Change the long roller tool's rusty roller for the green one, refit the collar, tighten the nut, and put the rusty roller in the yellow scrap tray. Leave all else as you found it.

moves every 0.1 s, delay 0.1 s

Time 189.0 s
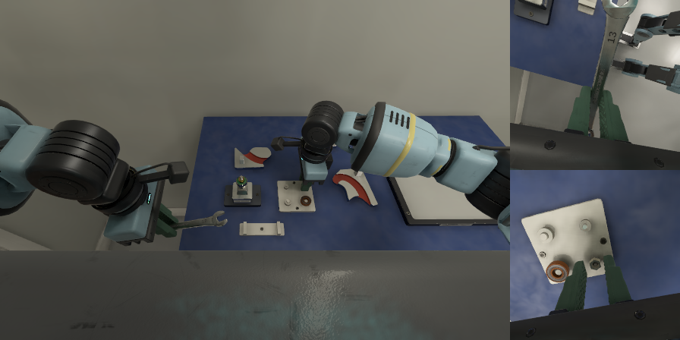C554 R533633335500600500499500600023e601574297 L461605292521598502508500400012e373543280 E500554

R500504500
R500504500
hold
hold
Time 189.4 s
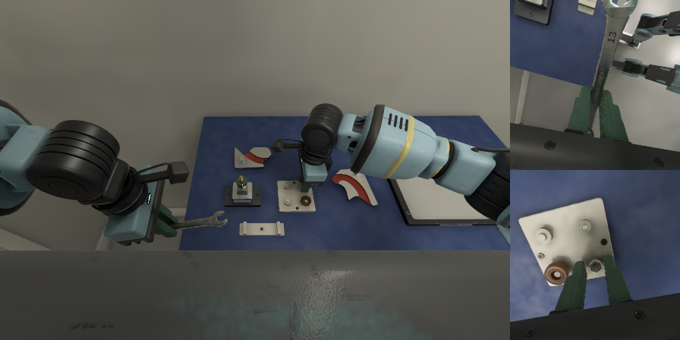C554 R533634335500600500499500600023e600575297 L461605292521598502508500400012e373543280 E500554

R500500500
hold
R500500500500500500494
hold
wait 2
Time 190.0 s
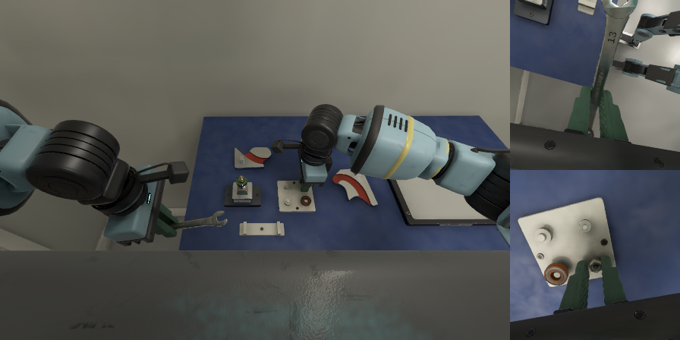C554 R533634335500600500499500600017e600575297 L461605292521598502508500400012e373543280 E500554

R499500500500500500492
hold
R500500500
hold
R500500500500500500495
R500500500500500500504
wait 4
R500494500
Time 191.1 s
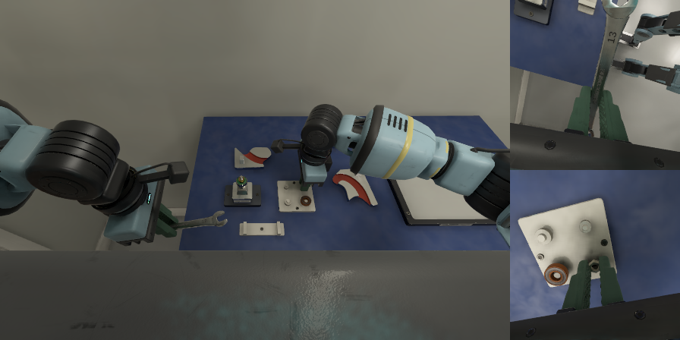C554 R533634335500600500499500600013e600575297 L461605292521598502508500400012e373543280 E500554

R500488500
R500484500
R500483499
R498481500
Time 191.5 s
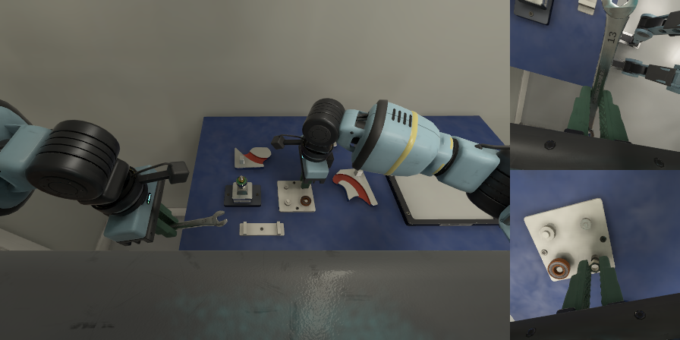C554 R533628335500600500499500600013e601572297 L461605292521598502508500400012e373543280 E500554

R497479500
R495478499
R493477498
R489477498
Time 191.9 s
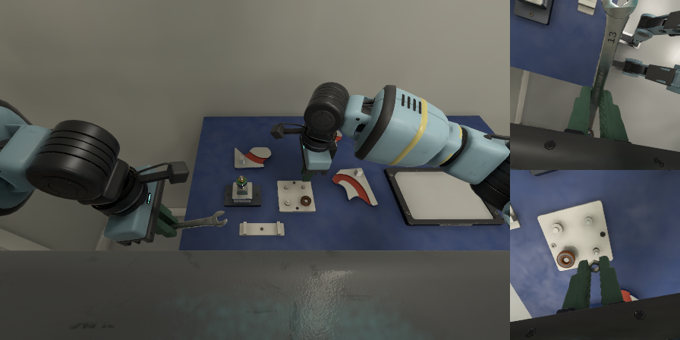C554 R531619334500600500499500600013e600568299 L461605292521598502508500400012e373543280 E500554

R486479498
R482481497
R479483497e484490510
R476486497
